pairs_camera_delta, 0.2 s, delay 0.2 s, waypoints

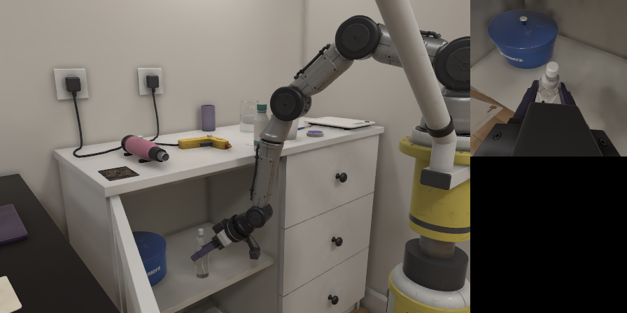R -99 276 996, -67 55 50, 46 -22 86, 41. Camera 583, -1 -97 -24

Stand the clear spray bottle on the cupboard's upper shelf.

position x=-1 y=+2 z=+1 rotation rx=+0.1 ry=+0.0 rz=+0.1 grip=-39
